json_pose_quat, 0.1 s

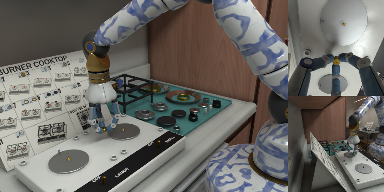R 520 187 93, 0 -1 -100, -93 37 0, 13, tips 0 -13 146, 13 7 147, -13 7 146. Base. Camera -48 649 472, 61 -70 -36, -76 -65 -2
{"arm": {"position": [0.520, 0.187, 0.093], "rotation": [0.004, 0.560, -0.829, 0.002], "gripper": 0.013, "thumb": [0.000, -0.013, 0.146], "index": [0.013, 0.007, 0.147], "middle": [-0.013, 0.007, 0.146]}, "base": [0.000, 0.000, 0.000]}

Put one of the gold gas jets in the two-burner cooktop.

{"arm": {"position": [0.517, 0.240, 0.097], "rotation": [-0.001, 0.675, -0.738, 0.000], "gripper": 0.000, "thumb": [0.000, -0.009, 0.144], "index": [0.006, 0.003, 0.143], "middle": [-0.006, 0.004, 0.143]}}
